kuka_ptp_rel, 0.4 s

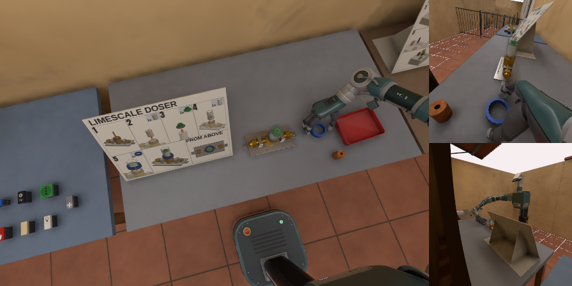R joints 83 45 -113 63 -35 75 106, 505 -216 19, -45 7 -89, 15 99 0, 75, tips 15 2 124, 24 92 125, 7 92 125, -10 40 66, -21 39 60. Torso joints 711. Base. Camera 329 243 832, 27 -6 -96, -25 -97 -1

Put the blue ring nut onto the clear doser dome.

PTP_REL {A1 -0.09, A2 0.19, A3 -0.02, A4 0.01, A5 -0.03, A6 0.04, A7 -0.20}
GRIP(66.9)
SET_thumb({thumb_x 0.0, thumb_y 2.6, thumb_z 0.0})
SET_index({index_x 0.0, index_y -2.7, index_z 0.0})
SET_middle({middle_x 0.0, middle_y -3.7, middle_z 0.0})
SET_little({little_x -0.3, little_y 1.1, little_z 0.0})
